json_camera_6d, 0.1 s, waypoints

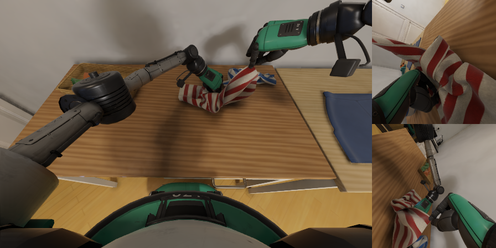R 201 -183 381, -3 10 99, -95 -31 0, 0, tips 8 42 124, 18 45 123, 6 44 64, -10 43 56, -22 42 51. L 135 -158 619, 25 20 95, -83 -46 32, 0, tips 15 -40 121, 17 -55 122, 6 -44 71, -10 -40 63, -21 -39 57. Base. Head 0 52. Camera 1283, 0 -52 -86
{"right": {"position": [0.201, -0.183, 0.381], "rotation": [-0.307, 0.946, -0.100, -0.951, -0.308, 0.001], "gripper": 0.000, "thumb": [0.008, 0.042, 0.124], "index": [0.018, 0.045, 0.123], "middle": [0.006, 0.044, 0.064], "ring": [-0.010, 0.043, 0.056], "little": [-0.022, 0.042, 0.051]}, "left": {"position": [0.135, -0.158, 0.619], "rotation": [-0.502, 0.863, -0.047, -0.827, -0.464, 0.317], "gripper": 0.000, "thumb": [0.015, -0.040, 0.121], "index": [0.017, -0.055, 0.122], "middle": [0.006, -0.044, 0.071], "ring": [-0.010, -0.040, 0.063], "little": [-0.021, -0.039, 0.057]}, "base": [0.000, 0.000, 0.000], "head": [-0.001, 0.906]}

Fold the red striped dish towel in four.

{"right": {"position": [0.201, -0.183, 0.382], "rotation": [-0.304, 0.947, -0.103, -0.952, -0.306, -0.002], "gripper": 0.000, "thumb": [0.016, 0.052, 0.121], "index": [0.018, 0.039, 0.122], "middle": [0.006, 0.044, 0.064], "ring": [-0.011, 0.043, 0.056], "little": [-0.021, 0.042, 0.052]}, "left": {"position": [0.137, -0.156, 0.619], "rotation": [-0.503, 0.863, -0.048, -0.827, -0.464, 0.318], "gripper": 0.001, "thumb": [0.016, -0.048, 0.120], "index": [0.018, -0.049, 0.120], "middle": [0.006, -0.044, 0.066], "ring": [-0.010, -0.040, 0.060], "little": [-0.021, -0.040, 0.054]}, "base": [0.000, 0.000, 0.000], "head": [0.015, 0.894]}
